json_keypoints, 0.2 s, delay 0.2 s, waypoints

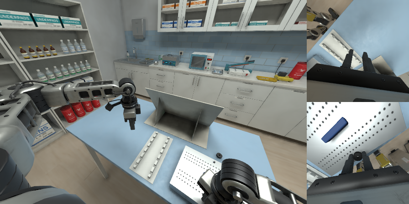R 295 -85 56, 0 0 -100, -50 -87 0, 26. L 400 302 157, 0 0 -100, 82 57 0, 29. Base. Camera 119 40 538, 74 38 -55, 46 -89 0
{"right": {"points": [295.2, -85.1, 176.1, 306.4, -65.1, 56.1, 283.5, -104.7, 56.1]}, "left": {"points": [400.7, 301.6, 276.9, 420.4, 315.4, 156.8, 380.4, 287.6, 156.9]}, "base": [0.0, 0.0, 0.000]}

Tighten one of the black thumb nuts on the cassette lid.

{"right": {"points": [295.4, -84.3, 176.1, 310.4, -58.3, 56.1, 280.3, -110.0, 56.1]}, "left": {"points": [400.5, 301.7, 277.0, 420.2, 315.6, 157.0, 380.2, 287.7, 157.1]}, "base": [-0.3, -0.1, -0.001]}
